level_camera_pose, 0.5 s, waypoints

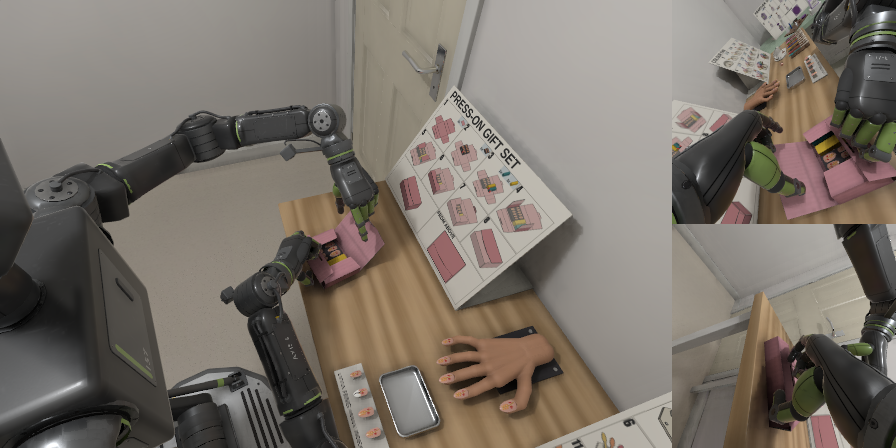R -66 721 484, 51 81 29, -7 -30 95, 29, tips 15 16 107, 16 77 108, 6 44 74, -10 40 66, -21 39 59. L 26 640 533, 6 99 -9, -48 11 87, 59, tips 15 3 125, 15 -97 126, 6 -44 74, -10 -40 66, -21 -40 59. Base. Camera 1548, -1 77 64, 100 2 0
R483680371551581529493470595029t500500500i500500500m500500500r500500500l500500500 L506660383506599491452511587059t500500500i500500500m500500500r500500500l500500500 B500500500

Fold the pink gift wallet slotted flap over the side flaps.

R483681371551581529493471595029i500500501 L498671378511598481452522585059m500500501r500499500l500500499
